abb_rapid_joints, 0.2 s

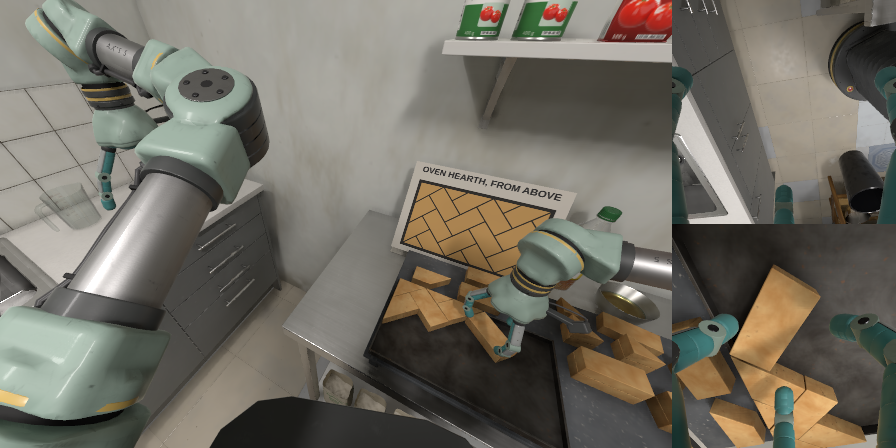R joints 98 57 -109 119 -120 92 99, 425 -289 124, 0 0 -100, -41 91 0, 80, tips 0 -48 147, 41 24 147, -42 24 147. L joints 112 -10 83 80 -63 -130 63, 485 433 380, 0 0 -100, 0 -100 0, 142, tips 0 82 147, 71 -41 147, -71 -41 147. Torso joints 477. Base. Camera 112 11 625, 77 11 -63, 14 -99 0
T_ROB_R: MoveAbsJ [98.4,57.3,-109.2,118.6,-119.7,92.2,99.3], vmax, fine, tool0;
T_ROB_R: g_MoveTo 80.3;
T_ROB_R: Set_thumb [0.0,-48.0,146.6];
T_ROB_R: Set_index [41.3,23.9,146.7];
T_ROB_R: Set_middle [-42.1,24.4,147.0];
T_ROB_L: MoveAbsJ [112.1,-9.6,83.4,79.7,-62.9,-130.0,63.2], vmax, fine, tool0;
T_ROB_L: g_MoveTo 142.1;
T_ROB_L: Set_thumb [0.0,82.0,146.6];
T_ROB_L: Set_index [71.1,-41.0,146.5];
T_ROB_L: Set_middle [-71.1,-41.1,146.5];
Set_torso [477.4];
Set_base [0.0,0.0,0.0];

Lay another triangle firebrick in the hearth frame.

T_ROB_R: MoveAbsJ [98.8,57.2,-109.2,118.6,-119.5,92.6,99.1], vmax, fine, tool0;
T_ROB_R: Set_thumb [0.0,-47.8,146.7];
T_ROB_R: Set_index [42.2,23.8,146.7];
T_ROB_R: Set_middle [-41.5,24.3,146.9];
Set_base [0.0,0.1,0.0];
